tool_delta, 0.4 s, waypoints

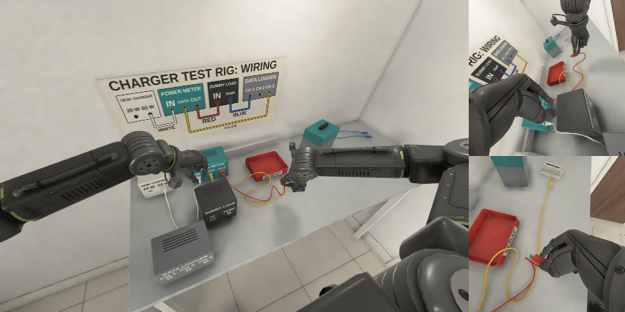R 185 535 431, -52 79 33, 85 50 15, 3, tips 13 34 103, 19 50 105, 4 49 105, -8 36 47, -18 35 43. L -101 413 352, 7 100 7, -64 10 -76, 6, tips 13 -26 105, 13 -52 105, 5 -37 62, -8 -34 55, -18 -33 50. Base. Head -23 43. Camera 666, 0 68 73, 100 0 0

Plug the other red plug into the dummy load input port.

R501501501500500500497t501516493i499491497m500491496r500500500l501499501 L499499501500500500499t500499500i500500500m500500500r500500500l500500500 B498506485 E500500
